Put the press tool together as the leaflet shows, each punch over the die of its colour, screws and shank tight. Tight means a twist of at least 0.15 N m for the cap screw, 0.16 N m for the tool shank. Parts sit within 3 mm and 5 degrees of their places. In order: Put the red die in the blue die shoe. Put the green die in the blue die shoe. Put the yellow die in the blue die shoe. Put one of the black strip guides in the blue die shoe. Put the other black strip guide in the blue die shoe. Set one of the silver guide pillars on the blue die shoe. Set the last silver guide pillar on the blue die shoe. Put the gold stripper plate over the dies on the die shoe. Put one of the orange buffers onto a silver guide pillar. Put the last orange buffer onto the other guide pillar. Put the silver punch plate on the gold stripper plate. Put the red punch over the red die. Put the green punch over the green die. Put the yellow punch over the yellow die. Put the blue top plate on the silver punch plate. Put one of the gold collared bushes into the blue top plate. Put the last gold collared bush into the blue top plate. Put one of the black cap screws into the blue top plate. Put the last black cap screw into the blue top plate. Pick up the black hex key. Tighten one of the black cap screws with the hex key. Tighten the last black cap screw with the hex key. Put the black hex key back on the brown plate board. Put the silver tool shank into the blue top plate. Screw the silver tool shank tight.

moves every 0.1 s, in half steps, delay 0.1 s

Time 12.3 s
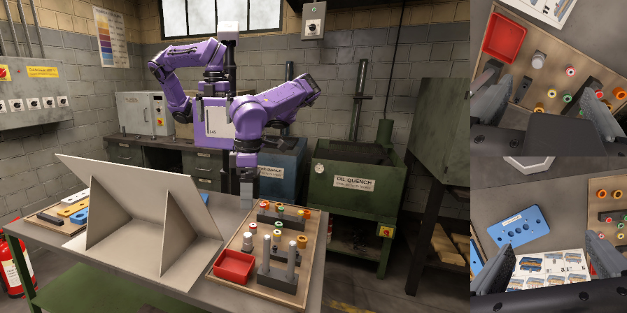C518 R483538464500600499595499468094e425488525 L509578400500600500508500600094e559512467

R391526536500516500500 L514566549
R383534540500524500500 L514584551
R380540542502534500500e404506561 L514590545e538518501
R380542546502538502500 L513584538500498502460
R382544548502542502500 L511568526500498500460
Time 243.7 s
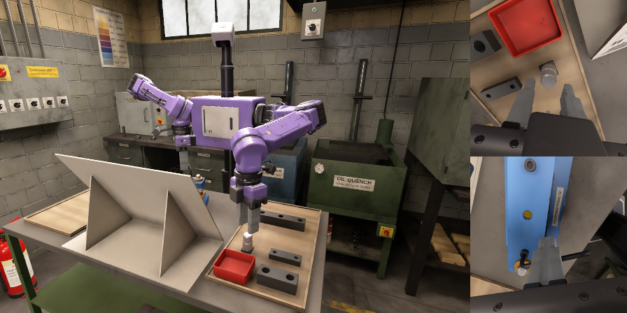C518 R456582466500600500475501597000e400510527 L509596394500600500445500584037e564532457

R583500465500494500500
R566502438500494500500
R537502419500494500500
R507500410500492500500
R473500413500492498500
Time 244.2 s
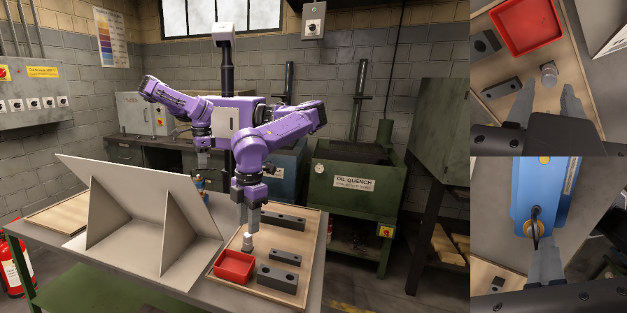C518 R472582459500600500470500596000e415512519 L509596394500600500445500584037e564532457

R445500426498492498500
R420500451498494498500
R407500481498494500500
R407500517498494500500
R418500545500494500500e423472541
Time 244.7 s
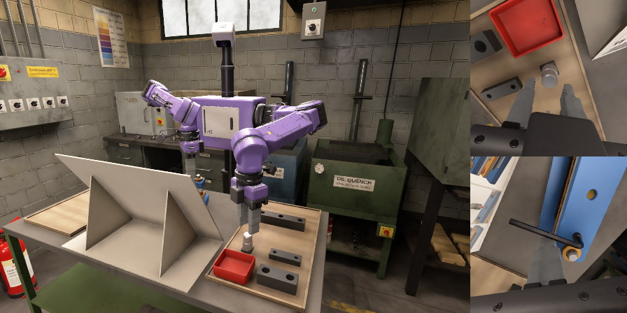C518 R462582445500600500465500594000e417517516 L509596393500600500445500584037e564532457

R443498572500494500500e422466549
R469498587500494502500
R505498592500492502500
R535500585
R566498564502492500500
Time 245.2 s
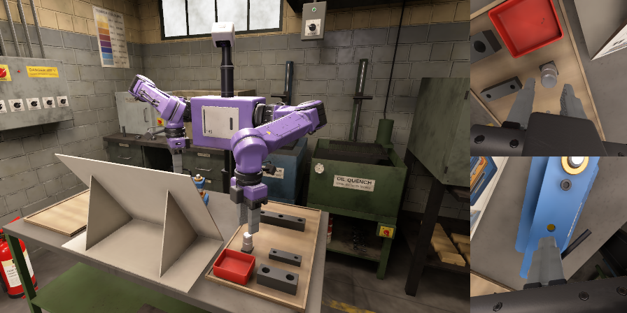C518 R450582459500600499461501592000e401511526 L509596394500600500445500584037e564532457

R583500543502494500500
R584500515502492500500
R574500495502494500500
R555500482500492500500
R537500479500494498500
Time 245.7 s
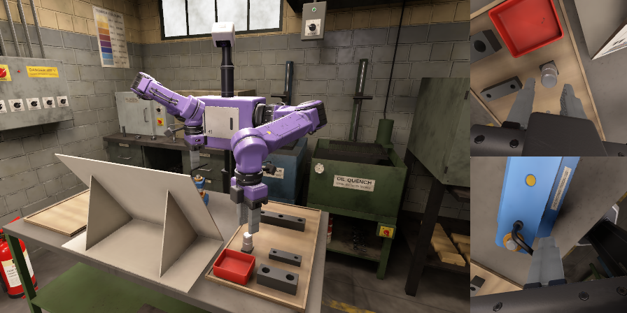C518 R465582467500600500456500590000e406509524 L509596393500600500445500584037e564532457

R518500487
R508500494
hold
hold
R500500500
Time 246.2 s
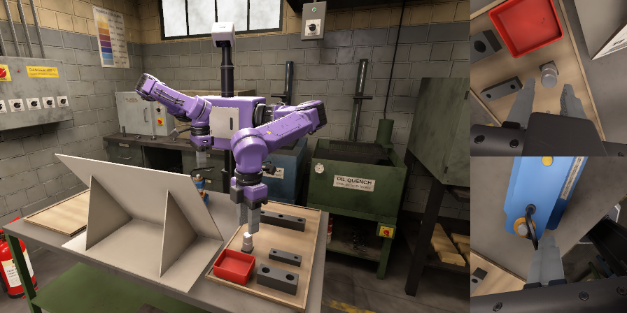C518 R470582465500600500454500589000e411510521 L509596393500600500445500584037e564532457

hold
hold
hold
hold
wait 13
R498488502
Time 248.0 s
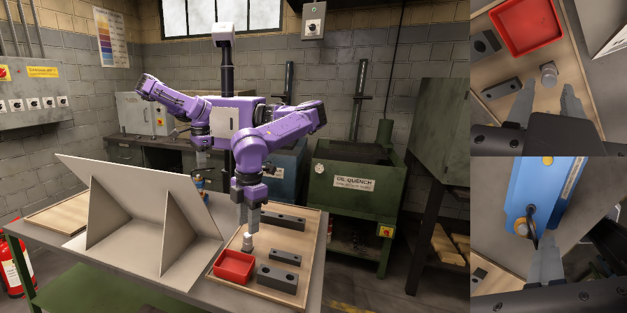C518 R470582465500600500454500589000e411510521 L509596393500600500445500584037e564532457

R498476502
R494472494
R492478486500500500518
R491492476
R491504474
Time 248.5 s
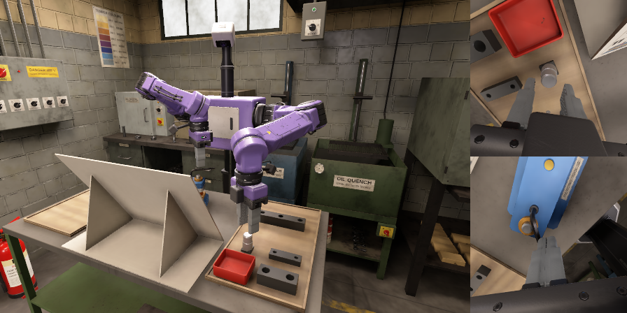C518 R469578464501600500454500589015e411509522 L509596394500600500445500584037e564532457

R493516480
R496522490
R498520498
hold
hold
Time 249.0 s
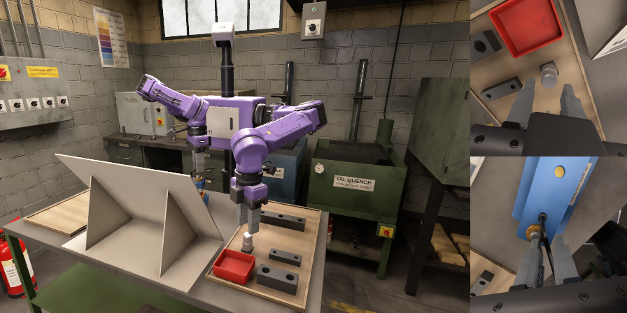C518 R468581460500600500454500589018e412511520 L509596393500600500445500584037e564532457

hold
R500498500500500500497
R500498500500500500496
R500498500500500500497
hold
R500500500500500500497
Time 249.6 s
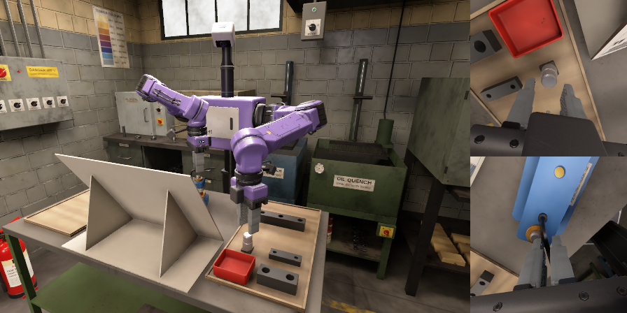C518 R468581460500600500454500589012e412511520 L509596393500600500445500584037e564532457

hold
R500500500500500500497
hold
hold
R502500498500512500500
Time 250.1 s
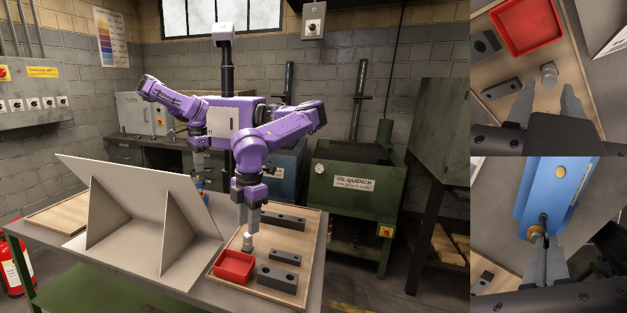C518 R468581460500600500454500589005e412511520 L509596393500600500445500584037e564532457

R502500496500526500500
R504500492500536500508
R504500492500540500500
R502500490500540500500
R502500490500540500500
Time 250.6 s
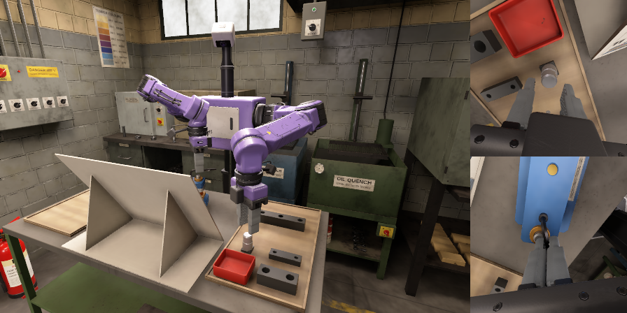C518 R469581459500600500472500596006e413511520 L509596393500600500445500584037e564532457

R502500490500542500500
R502502490500540502508
R502502494500528500500
R500502496500514500508
hold
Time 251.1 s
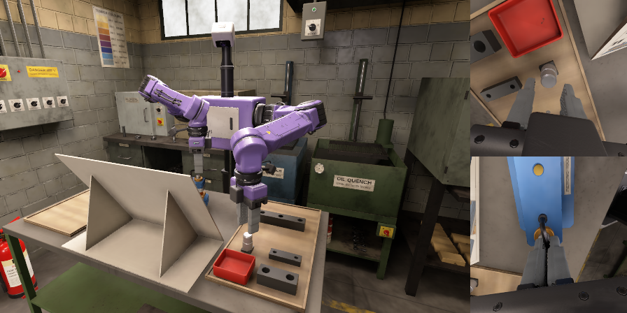C518 R469581457500600500497500600007e415512519 L509596394500600500445500584037e564532457

R500502498500502500500
hold
R500502500500500500490
R500502502500490500500
R500502506500480500500
R500500508500480496500
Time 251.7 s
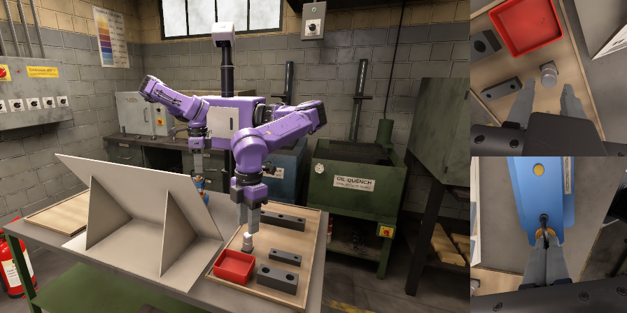C518 R469581457500600500497500600005e415512519 L509596393500600500445500584037e564532457

R500498506500488494500
R500496502
R500490502
R496478504
R486466510
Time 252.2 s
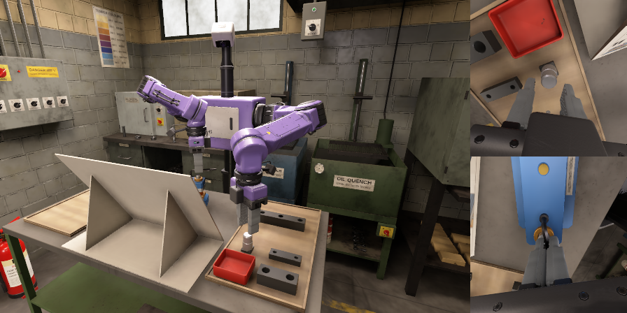C518 R469581457502600500489500599005e413512519 L509596393500600500445500584037e564532457

R459468523
R429476534500502500500
R402490545500506500500
R386500552502512500500
R380508556502518500500e411488571
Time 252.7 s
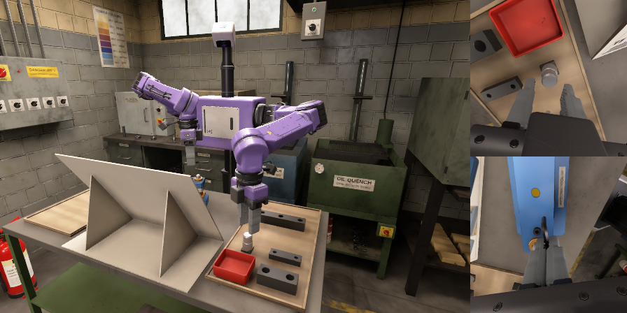C518 R460575462503600499490501599005e404508525 L509596393500600500445500584037e564532457

R380514558502520500500
R382518558502522500500
R382522558502522500500
R382524556502522502500
R382528556500522502500
